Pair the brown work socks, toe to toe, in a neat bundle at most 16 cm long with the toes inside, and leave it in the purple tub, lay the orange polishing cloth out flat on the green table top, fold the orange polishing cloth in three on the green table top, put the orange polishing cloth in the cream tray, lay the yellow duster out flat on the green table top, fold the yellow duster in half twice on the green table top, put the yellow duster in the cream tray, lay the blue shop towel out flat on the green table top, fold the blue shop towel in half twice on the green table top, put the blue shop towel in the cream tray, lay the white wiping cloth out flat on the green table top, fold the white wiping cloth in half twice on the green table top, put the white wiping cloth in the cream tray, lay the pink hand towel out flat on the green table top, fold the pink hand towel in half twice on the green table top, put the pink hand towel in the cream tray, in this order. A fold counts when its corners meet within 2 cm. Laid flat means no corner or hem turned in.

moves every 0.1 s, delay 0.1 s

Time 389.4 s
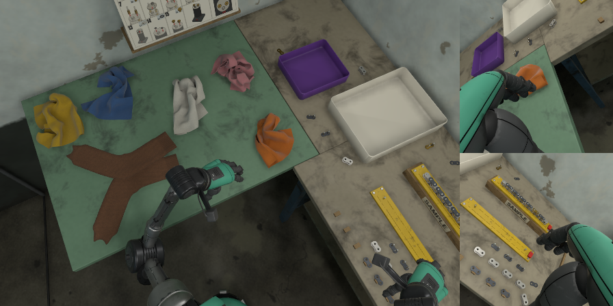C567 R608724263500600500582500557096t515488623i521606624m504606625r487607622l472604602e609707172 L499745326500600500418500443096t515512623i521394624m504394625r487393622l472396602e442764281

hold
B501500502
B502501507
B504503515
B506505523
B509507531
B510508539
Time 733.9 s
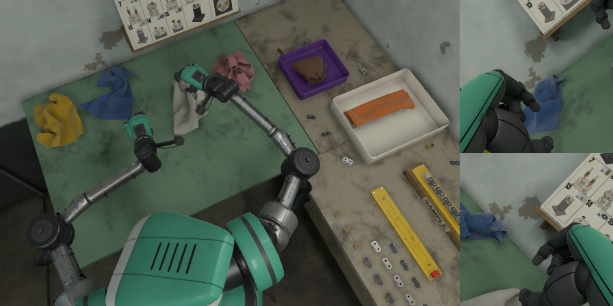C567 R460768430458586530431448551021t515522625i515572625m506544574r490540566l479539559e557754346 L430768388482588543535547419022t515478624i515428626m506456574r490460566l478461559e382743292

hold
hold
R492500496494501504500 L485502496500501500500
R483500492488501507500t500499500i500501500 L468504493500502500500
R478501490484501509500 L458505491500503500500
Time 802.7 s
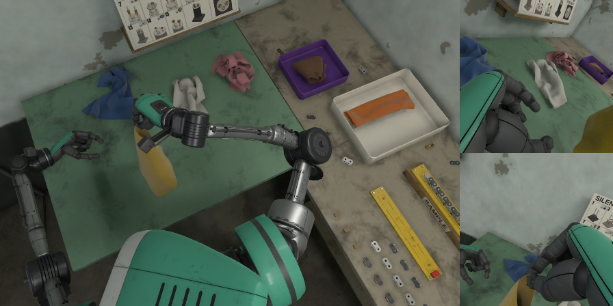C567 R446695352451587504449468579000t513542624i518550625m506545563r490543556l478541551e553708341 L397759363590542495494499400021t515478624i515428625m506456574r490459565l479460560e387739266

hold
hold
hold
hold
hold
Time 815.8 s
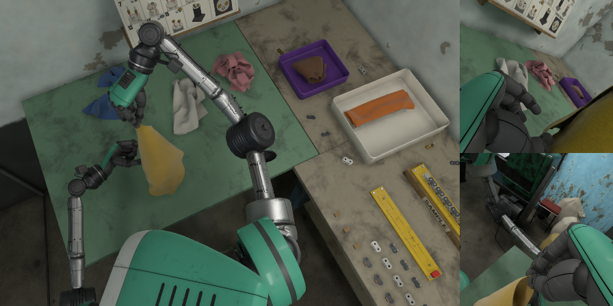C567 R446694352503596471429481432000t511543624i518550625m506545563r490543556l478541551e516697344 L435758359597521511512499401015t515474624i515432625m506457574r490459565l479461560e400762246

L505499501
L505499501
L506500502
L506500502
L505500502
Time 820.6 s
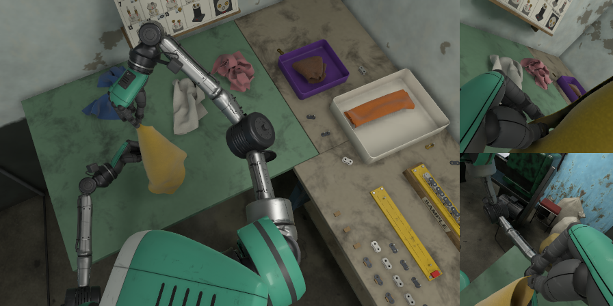C567 R446694352503596471429481432000t511543624i518550625m506545563r490543556l478541551e516697344 L442759360597521511512499401000t515460625i516446626m506457575r490459566l479461560e403763247

Lt501488496i502514496m500500497r500500497l500500497
Lt502486495i503516495
Lm500500497r500500497l501500497
Lm500500497r500500497l501499498
L500499500i501514495m500500497l501500498
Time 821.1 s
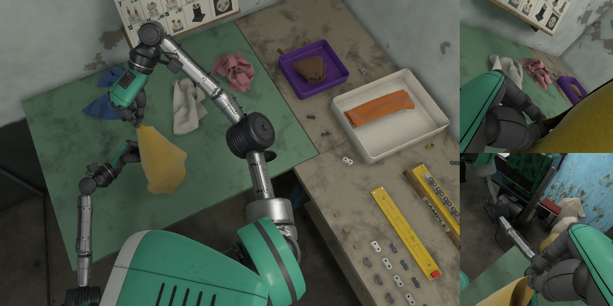C567 R446694352503596471429481432000t511543624i518550625m506545563r490543556l478541551e516697344 L442759360597521511512499401000t516462625i518448626m506457570r490459562l479460556e403763247

L496498502500500501500m500500497r500500497l500500498
L493497504500500502500m500500497l500500498
L490497505500500502500m500500497r500499497l500500498
L490498504500500502500m500500497l500499498
L490497505500500503500m500500497r500499498
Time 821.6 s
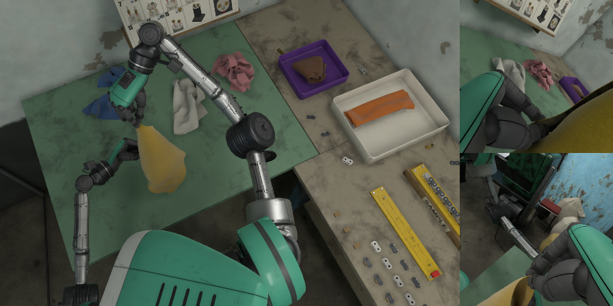C567 R446694352503596471429481432000t511543624i518550625m506545563r490543556l478541551e516697344 L439758362597524511512500401000t515462625i517448626m506456566r490459558l479460553e401761249

L491497505500500503500m500499498r500499498l500499499
L491497505499500503500m500499498l500499499
L491497504m500499499r499499499
L494498502
L497499501500500501500
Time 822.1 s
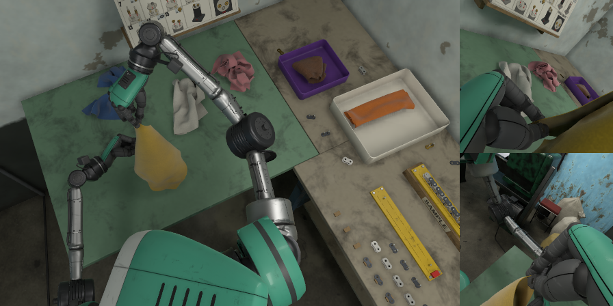C567 R446694352503596471429481432000t511543624i518550625m506545563r490543556l478542551e516697344 L434757364596527511512499401000t515462625i517448626m506455563r490458556l478458551e399759252

Lr500499500
hold
hold
hold
hold
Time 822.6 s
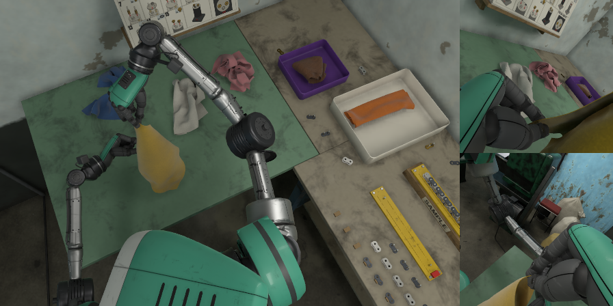C567 R446694352503596471429481432000t511543624i518550625m506545563r490543556l478541551e516697344 L434757364595528511512499401000t515462625i517448626m506455563r490457556l478458551e399759252

hold
hold
hold
hold
hold
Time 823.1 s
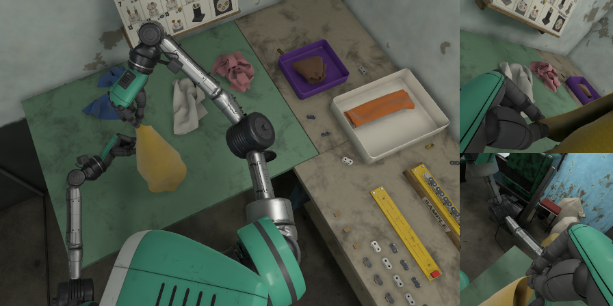C567 R446694352503596471429481432000t511543624i518550625m506545563r490543556l478541551e516697344 L434757364595528511512499401000t515462625i517448626m506455563r490457556l478458551e399759252

hold
hold
hold
hold
hold
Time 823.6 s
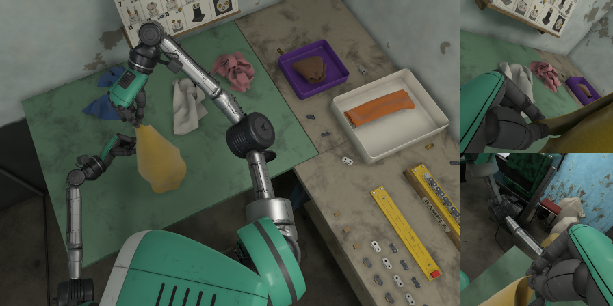C567 R446694352503596471429481432000t511543624i518550625m506545563r490543556l478541551e516697344 L434757364595528511512499401000t515462625i517448626m506455563r490457556l478458551e399759252

hold
hold
hold
hold
hold
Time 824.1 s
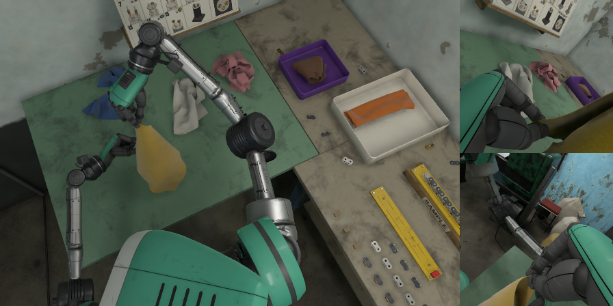C567 R446694352503596471429481432000t511543624i518550625m506545563r490543556l478541551e516697344 L434757364595528511512499401000t515462625i517448626m506455563r490457556l478458551e399759252

hold
hold
hold
hold
hold
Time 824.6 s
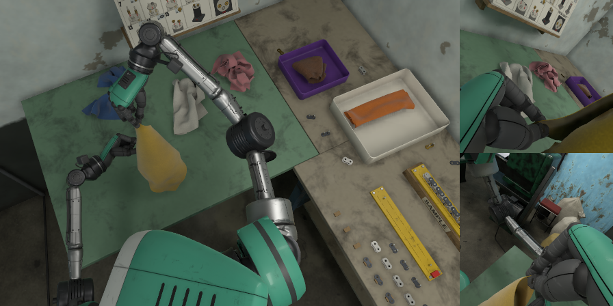C567 R446694352503596471429481432000t511543624i518550625m506545563r490543556l478541551e516697344 L434757364595528511512499401000t515462625i517448626m506455563r490457556l478458551e399759252

hold
hold
hold
hold
hold
hold
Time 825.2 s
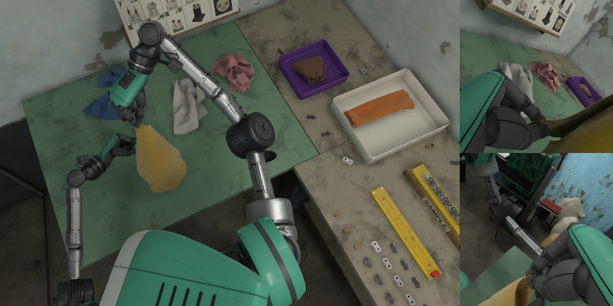C567 R446694352503596471429481432000t511543624i518550625m506545563r490543556l478542551e516697344 L434757364595528511512499401000t515462625i517448626m506455563r490457556l478458551e399759252

hold
hold
hold
hold
hold
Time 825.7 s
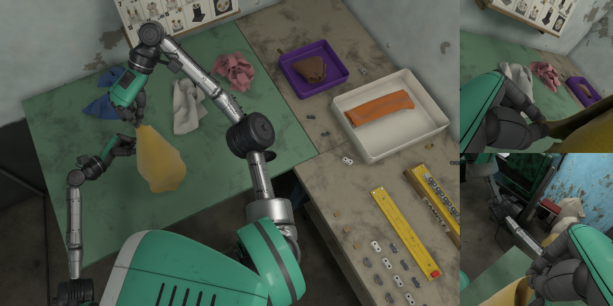C567 R446694352503596471429481432000t511543624i518550625m506545563r490543556l478542551e516697344 L434757364595528511512499401000t515462625i517448626m506455563r490457556l478458551e399759252

hold
hold
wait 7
R501501503501502501500 L489497500500499501500
R502502506503504502500 L478495501500498502500
R502503507503506503500 L472493502500497502500
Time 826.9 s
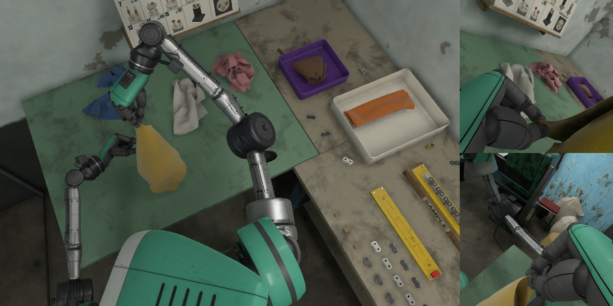C567 R446695354501596472428482434000t511543624i518550625m506545563r490543556l478541551e517697345 L430756364595529512513499401000t515462625i517448626m506455563r490457556l478458551e397758252

R502504507503506504500 L474492502500497502500
R502505508503506504500 L474491501500497503500
R502505509504505503500 L475490501500497503500
R501504509503505503500 L476490501499497502500
R501504509503506503500 L477490501499497502500
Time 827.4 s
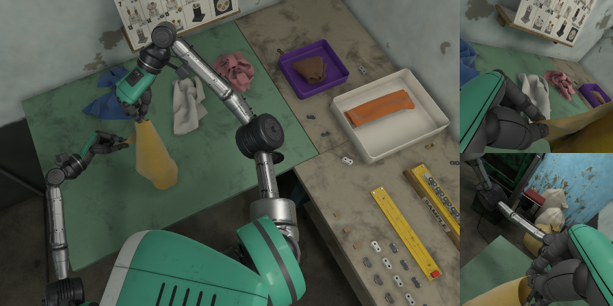C567 R446697358493597478423481440000t512543624i518550625m506545563r490543556l478541551e523700345 L417752365593533517518500402000t515462625i517448626m506455563r490457556l478458551e392755252

R502505510503509504500 L478490500499497503500
R502506510504513506500 L479488500498497504500
R502506511504515507500 L479486500497497504500
R502507512503515507500 L480485500497497503500
R501507513503515506500e524509497 L480485499497497503500
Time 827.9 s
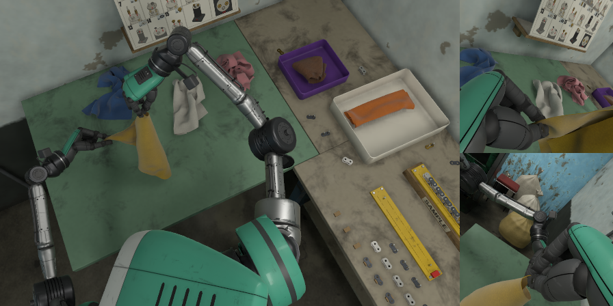C567 R446700364480597487413476456000t512543624i518550625m506545563r490543556l478541551e532705345 L406746365590539520523497403000t515462625i517448626m506455563r490457556l478458551e386750252

R500507513503515506500 L480484499498497504500
R500507513503515506500 L481483499498497504500
R500508513503515507500 L483483500497497503500
R500507514504516507500 L484483500497497503500
R500507514503516506500 L485483500497497504500
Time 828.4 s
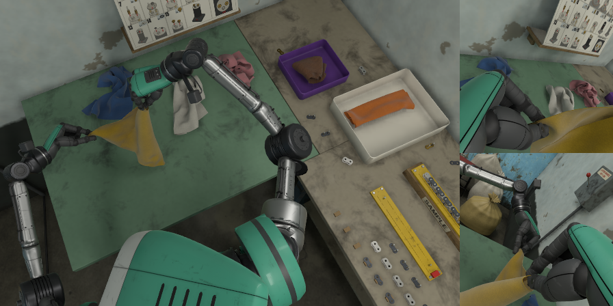C567 R446704371468595499408468479000t512543624i518550625m506545563r490543556l478541551e543710343 L396738365586545523529494404000t515462625i517448626m506455563r490457556l478458551e381744253

R499508513503515506500 L487484500497497504500
R499508513503515507500 L487484501497497504500
R499508513503515509500 L488485501497498504500
R499508513502515510500 L489484501497498504500
R498509513502515511500 L490486501497499504500
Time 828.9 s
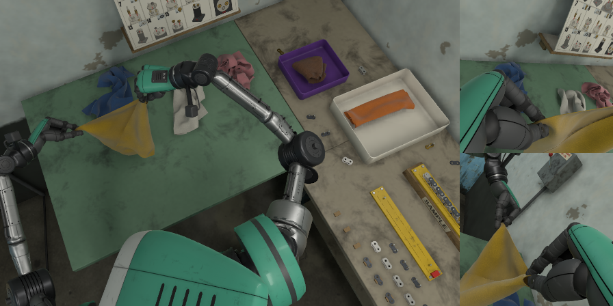C567 R445708379457589513410456501000t512543624i518550625m506545563r490543556l478541551e552715340 L390731366582552524533491406000t515462625i517448626m506455563r490457556l478458551e377738255

R498509513502516512500 L490486502497499504500
R498508513502516512500e517507491 L490486502497499504500
R498508513502515512500 L491486502496499504500
R497508514502515512500 L492487501496499504500
R497509513502515512500 L493486501497499504500
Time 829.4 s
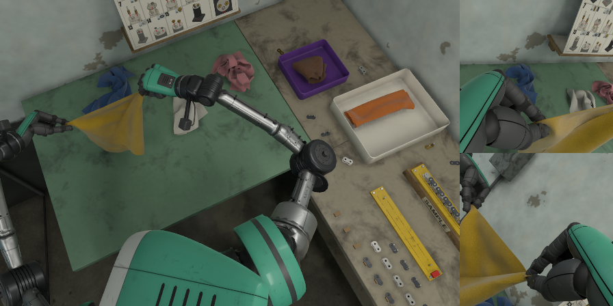C567 R443712386445579528424439523000t512543624i518550625m506545563r490543556l478541551e559720336 L385724367578559522536488407000t515462625i517448626m506455563r490457556l478458551e375731259

R496508513502515512500 L493487501497499504500
R496508513502515512500 L493487502496499504500
R495508513502515512500 L495487503496499504500
R495508513501515511500 L496488503497499503500
R497506509501510507500 L498492501498500502500
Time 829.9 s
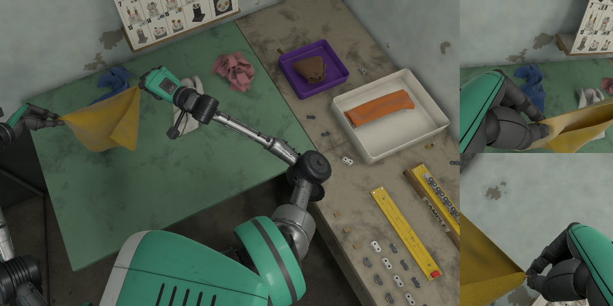C567 R440716393439566545446425538000t512543624i518550625m506545563r490543556l478541551e555733332 L382718368573565520538485409000t515462625i517448626m506455563r490457556l478458551e374724263

L499497500499500501500
hold
R501499500500501500500
hold
hold
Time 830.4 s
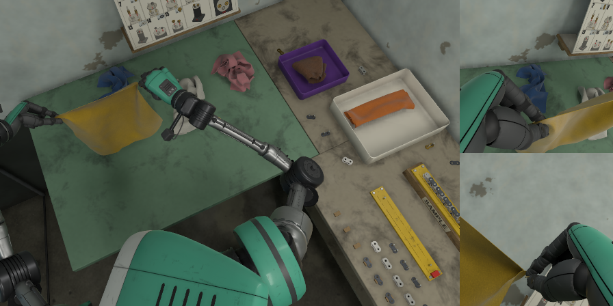C567 R440716394440564548450423540000t512543624i518550625m506545563r490543556l478541551e554736331 L382718368573566519538484409000t515462625i517448626m506455563r490457556l478458551e374723263

hold
R500500499
L500499499
hold
hold
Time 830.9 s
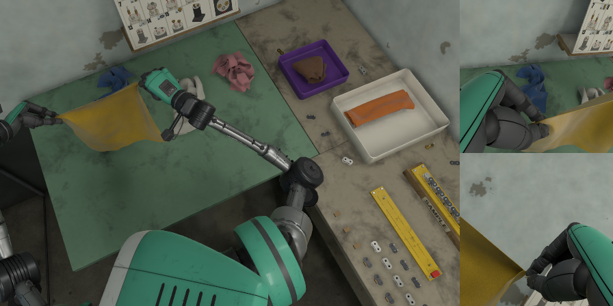C567 R440716394440564548449423540000t512543624i518550625m506545563r490543556l478541551e554736330 L382717368573566519538484409000t515462625i517448626m506455563r490457556l478458551e374723263

hold
hold
hold
hold
hold
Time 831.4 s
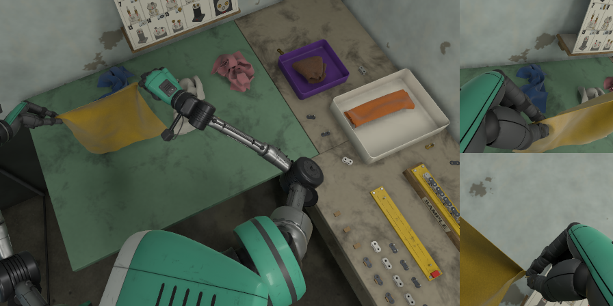C567 R440716394440564548449423540000t512543624i518550625m506545563r490543556l478542551e554736330 L382718368573566519538484409000t515462625i517448626m506455563r490457556l478458551e374723263

hold
hold
hold
hold
hold
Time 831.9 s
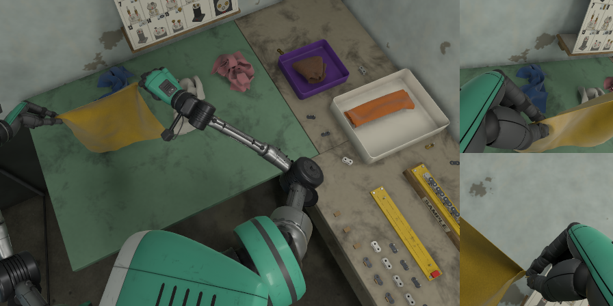C567 R440716394440564548449423540000t512543624i518550625m506545563r490543556l478541551e554736330 L382717368573566519538484409000t515462625i517448626m506455563r490457556l478458551e374723263

hold
hold
hold
hold
hold
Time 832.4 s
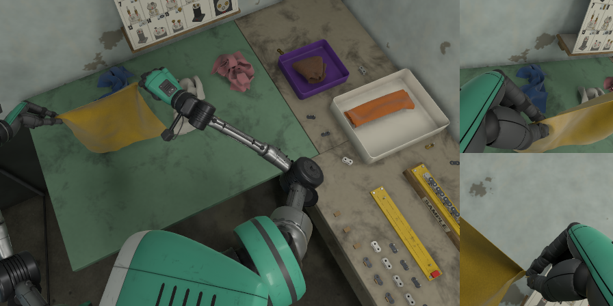C567 R440716394440564548449423540000t512543624i518550625m506545563r490543556l478541551e554736330 L382717368573566519538484409000t515462625i517448626m506455563r490457556l478458551e374723263

R499505503501500501500 L500504501504500505500
R498511506502501502500 L500508502508499509500
R498516506502501502500 L500512501510499512500e494513484
R499515504502501503500 L500512500510498512500
R500515501502501503500 L500513499510498512500
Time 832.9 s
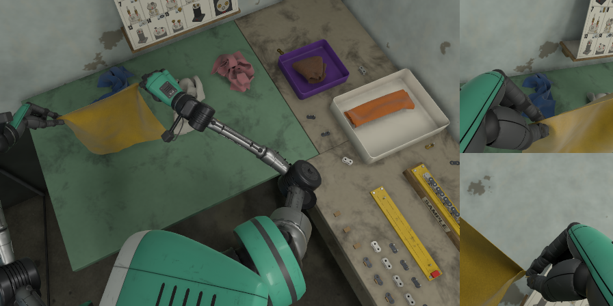C567 R439721396438561550452421538000t512543624i518550625m506545563r490543556l478541551e552740328 L381722369562573528541501409000t515462626i517448626m506455563r490457556l478458551e373727258

R501516500502501503500 L502512498510499512500
R502516498 L503514496508499512500
R503516496501501501500 L504514494507498512500
R504517492 L506515491507498512500
R506518488501501501500 L508516487507498513500
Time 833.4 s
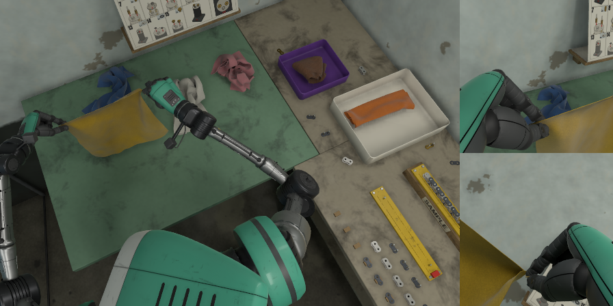C567 R441730395438558552455419537000t512543624i518550625m506545563r490543556l478541551e552747323 L382729367545580541541522412000t514462626i517449626m506455563r490457556l478458551e371734249

R507517485501501501500 L509518484506498513500
R508518484e508513481 L509519483506498512500
R508520483500501500500 L510520482505499512500
R509522483 L511522481504499512500
R509525480 L513524479503499512500
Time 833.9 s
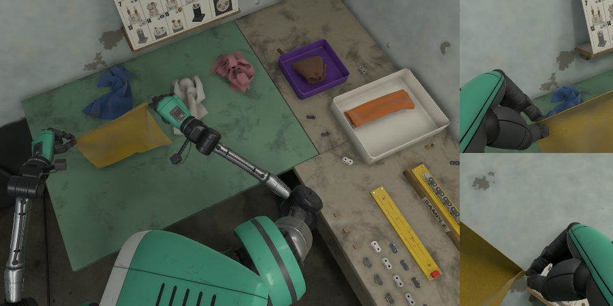C567 R445740387438557553456418537000t512543624i518550625m506545563r490543556l478541551e556754312 L386739359525583550536539416000t514462626i517449626m506455563r490457556l478458551e371741236

R511525477 L514526477503499512500
R512527474 L515526474504500512500
R513528473499501499500 L515527472503500511500
R513528472 L515528472503499511500
R514528472 L515528472503499512500
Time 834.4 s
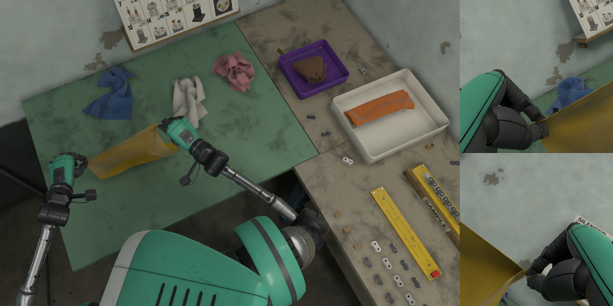C567 R451753374439558553456419538000t512543624i518550625m506545563r490543556l478541551e561761295 L393752346507583555528551419000t514462626i517449626m506455563r490457556l478458551e374747220

R513528472 L516529472503499512500
R513527472 L516528472503500512500
R512526473 L516527473503499512500
R512525475500501499500 L514525475504499511500
R512523477 L513524477503500507500
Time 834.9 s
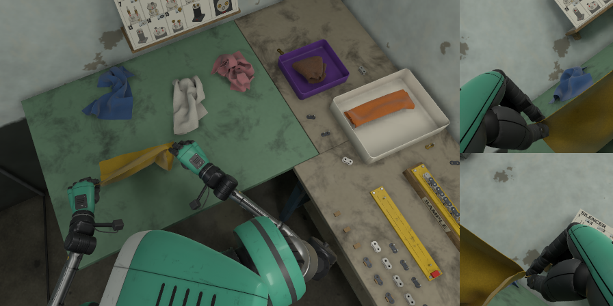C567 R458767361439558554456419538000t512543624i518550625m506545563r490543556l478541551e565763275 L400766332489580559518560422000t514462626i517449626m506455563r490457556l478458551e384753204

R511522478499500499500 L511523478502502503500e514501473
R510522480499499499500 L510522479502503501500
R509522481 L509522479502503501500
R509521481499499499500 L510522480502502500500
R510520480 L510521480502502500500
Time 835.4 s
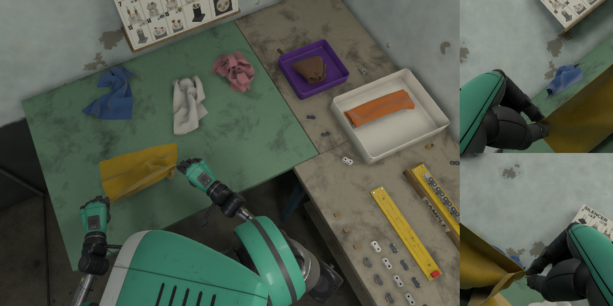C567 R463778350440560553454420539000t512543624i518550625m506545563r490543556l478541551e567761262 L405777322489577563513564424000t514462626i517449626m506455563r490457556l478458551e392754190

R509519481499498499500 L510520481502502500500
R509518482 L509519482502503501500
R508516484 L507517483
R507514485499499500500 L507515484502502500500
R506512486499499499500 L507513485502502500500
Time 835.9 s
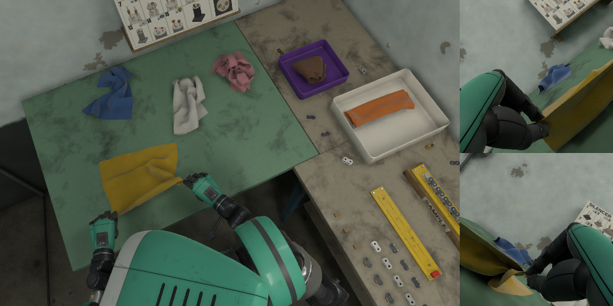C567 R467786341439561551453421538000t512543624i518550625m506545563r490543556l478541551e568758253 L410786313491575566510566426000t514462626i517449626m506455563r490457556l478458551e406754180

R507511487499499499500 L506512486501502500500
R507511488499499499500 L506511488501501500500
R505510489499499499500 L506510489501501500500
R505509490499499499500 L505509489501501500500
R505508490499500499500 L505508490501502500500
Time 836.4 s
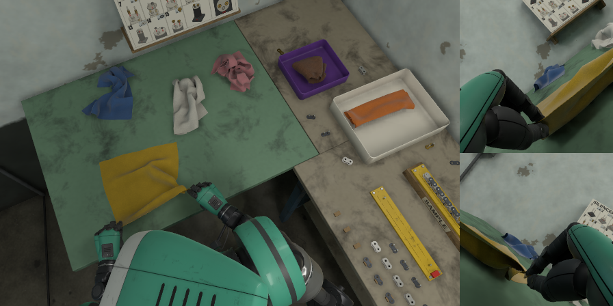C567 R470792335439563549451422539000t512543624i518550625m506545563r490543556l478541551e570755249 L413791307493573568508568427000t514462626i517449626m506455563r490457556l478458551e420754174

R505507490499500499500 L504507490
R504506491499499499500 L504506490501501500500
R505505491499499499500 L504505490
R505504491499500499500 L505504491
R504503492 L505503492
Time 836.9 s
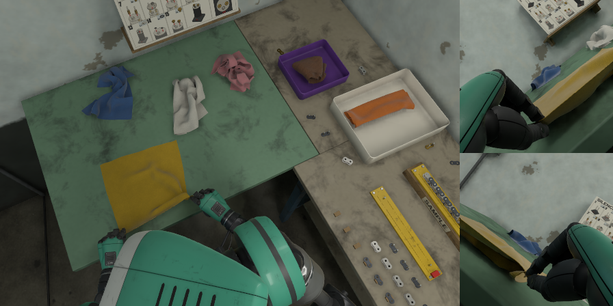C567 R473795331440565547449424540000t512543624i518550625m506545563r490543556l478541551e571753245 L415794302494573569507569428000t514462626i517449626m506455563r490457556l478458551e430753172

R503503492 L504503492
R503502493499500499500 L503502493
R503502493 L503502494e515497499
R502501496
hold
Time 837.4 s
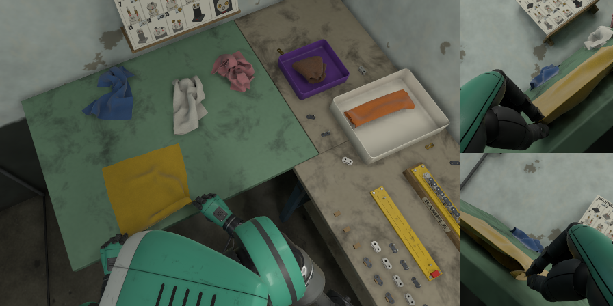C567 R474796327441566547448425541000t512543624i518550625m506545563r490543556l478541551e572751243 L417796299494573569507569428000t514462626i517449626m506455563r490457556l478458551e437751171

L500500500
hold
hold
R499498501t504510496i501491496r500499501 L500499502t502485495i502512496m500500501
Rt503505498i500496498m500499505r500498503l500500502 L500499503t501490497i501506498m500501505r500502504l501501503
R498498501t503494500i499507500m500498508r500499505l501498507 L500499504t501500499i500495500m500501509r500504506l501502507
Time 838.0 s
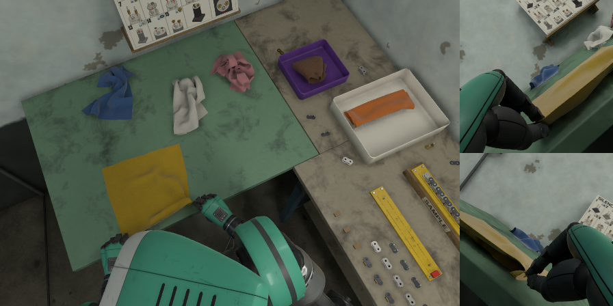C567 R474796327441566547448425541000t512543624i518550625m506544564r490542557l478541552e572751243 L417796299494573569507569428000t514463626i517449625m506456565r490458557l478459552e436751171

R498498501t503496501i499504501m500500506r500499505l500499505 L500499503t501497499i500498500m500499507r500501505l500501505
Rt504491500i498510500m500500506 Lt501502498i498490500m500500506r500500503
R500498500t502488500i498513499r500500502l500500502 Lt501508498i497482499r500500502l500500502
Rt500488500i498512499m500500502r500500502 L500499500t501513499i498482498r500500502
Ri499508500m500500501r500500502 Lt500510500i499490499r500500502
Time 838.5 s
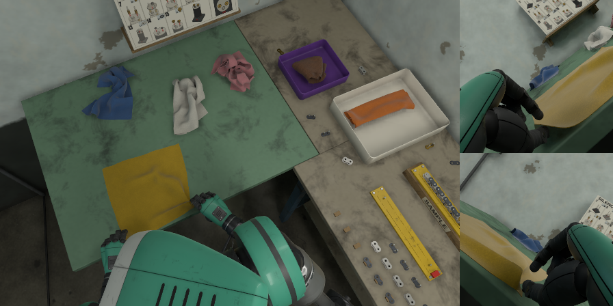C567 R474795328441566547448425541011t515529624i515566625m506544574r490541563l479540558e572751243 L417795300494573569507569428010t515470624i515434625m506456574r490460564l479460558e435752171

Rr500500502l500499501 Lt500505501i500498501r500500502l500501501
Lr500500502
R501500499r500499501 L501500498
R503499497t500499500r500499501 L501500496
R505499495 L501500493
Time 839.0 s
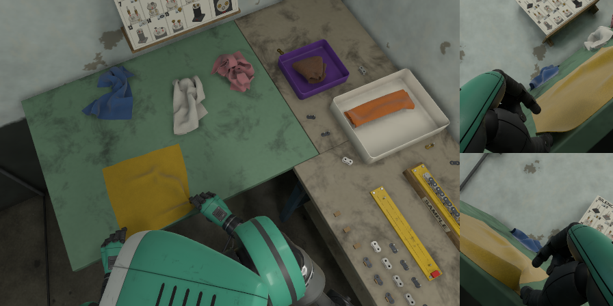C567 R474795327441566547448425541016t515525624i515568625m506544574r490541565l478539559e572750243 L417795299494573568507569428017t515475625i515431626m506456574r490460566l478461559e436751171

R506499493 L501499491i500499500
R507500492 L502499490
R507500492 L503499490
R507498492 L503498489
R508496492 L502496488
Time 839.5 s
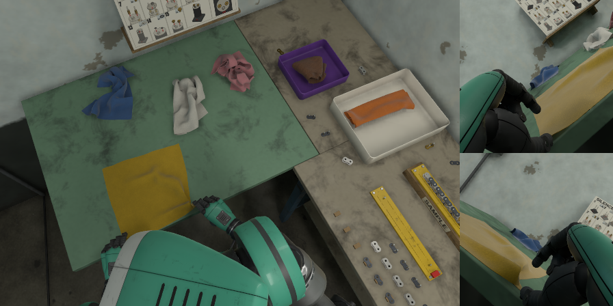C567 R478794323441566547448425541016t515525624i515568625m506544574r490540566l478539559e574747239 L418795294494573569507569428017t515475625i515430626m506456574r490460566l478461559e441748168

R507494492 L502494490i500501500
R505493493500500499500 L502492492
R502492497497500496500 L501491496496501500500
R500492500493500491500 L500491500491502500500
R497491503491500489500 L499491503489502500500
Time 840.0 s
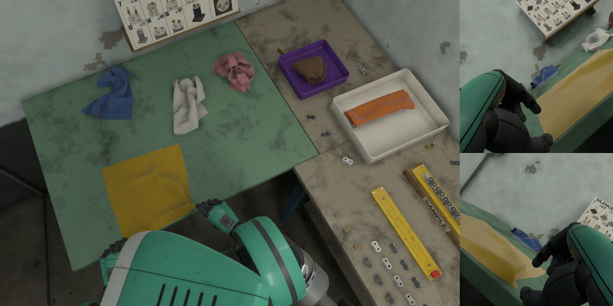C567 R480791321445571544444429544016t515525624i515568625m506544574r490540566l478539559e578742239 L419791291495576564506565424017t515475625i515431626m506456574r490460566l478461559e432743163

R496491503490500488500 L498491504489502499500
R496491505490500488500 L498491506489502499500
R495491506491500489500e518500540 L499491508488502499500
R494491509491500489500 L498491510487502500500
R495493509493500491500 L497493511488502500500
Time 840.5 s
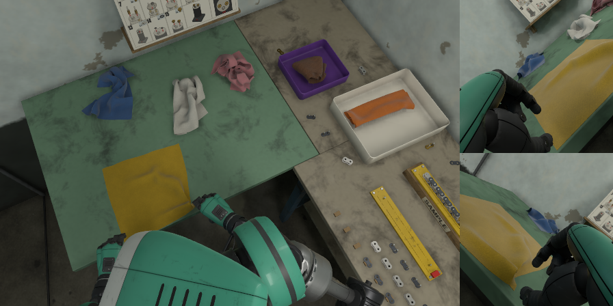C567 R478788323461587531432450554016t515525624i515568625m506544574r490540566l478539559e587741256 L419787294498588548504548412017t515475625i515431626m506456574r490460566l478461559e389735173

R497496505 L497496508492501500500
R499499501499500498500
hold
hold
L500500500
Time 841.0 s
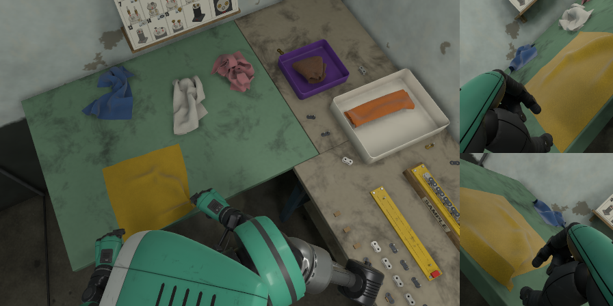C567 R478787324465589528430455555016t515525624i515568625m506544574r490540566l478539559e588742262 L418786295499591542503542409017t515475625i515431626m506456574r490460566l478461559e382734179

hold
hold
R500500501
R500500501
hold
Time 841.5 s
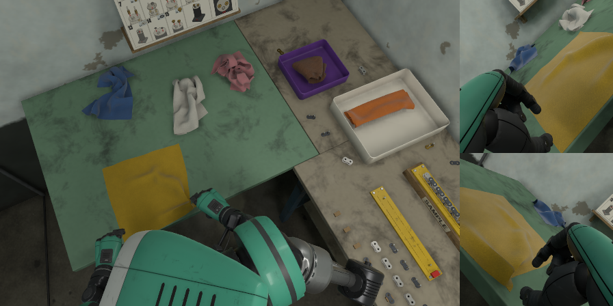C567 R478787324465589528430455555016t515525624i515568625m506544574r490540566l478539559e588742262 L418786295499591542503542409017t515475625i515431626m506456574r490460566l478461559e382734179

hold
R488500507496499495500e493513525 L497499509494501500500
R476501513492498491500 L495499518488502501500
R471502517491497488500 L492501524484503501500
R474504516490497487500 L493504523484503500500
R477504514490496487500 L495505520484504500500
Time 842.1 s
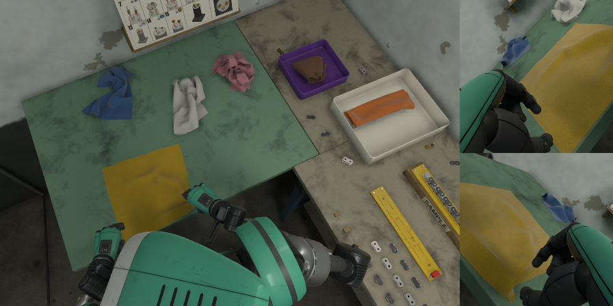C567 R469788329476595519423470557017t515525624i515568625m506544574r490540566l478539559e579752282 L416787302499596527501527404017t515475625i515431626m506456574r490460566l478461559e374737193

R480504512491496487500 L496505518484504500500
R483505511491496488500 L496505517484503500500
R485507511491497488500 L496506517485503500500
R488509510492498489500 L497509516487502500500
R489511509493499491500 L497512514489501500500
